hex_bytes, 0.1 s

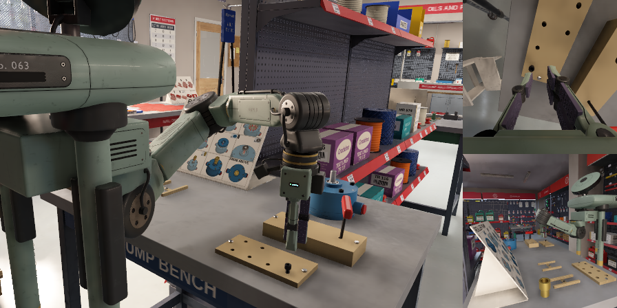R 133 320 645, 0 100 1, 35 -1 94, 26. Base. Camera 399, 1 24 97, 100 -3 0

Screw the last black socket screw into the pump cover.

8147BD84B7F7801782C40800800800
